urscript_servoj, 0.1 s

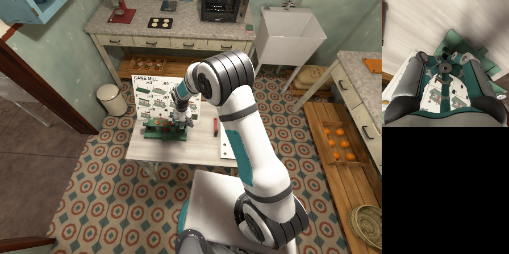R joints -39 48 98 0 34 -38, 483 348 105, 0 0 -100, 21 98 0, 24, tips 0 -20 146, 19 -6 146, 12 16 146, -12 17 146, -19 -6 146. Torso joints 869. Base. Camera 7 203 926, 49 10 -87, 20 -98 0
servoj([-0.6858, 0.8360, 1.7138, 0.0024, 0.5936, -0.6704])
rq_move(216)
set_thumb([0.000, -0.020, 0.146])
set_index([0.019, -0.006, 0.146])
set_middle([0.012, 0.016, 0.146])
set_ring([-0.012, 0.017, 0.146])
set_little([-0.019, -0.006, 0.146])
set_torso([0.869])
set_base([0.000, 0.000, 0.0000])

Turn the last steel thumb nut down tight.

servoj([-0.6849, 0.8346, 1.7137, -0.0009, 0.5923, -0.2330])
rq_move(239)
set_thumb([0.000, -0.010, 0.141])
set_index([0.004, -0.001, 0.138])
set_middle([0.003, 0.006, 0.139])
set_ring([-0.003, 0.005, 0.138])
set_little([-0.004, -0.003, 0.138])
set_base([0.000, 0.000, -0.0001])
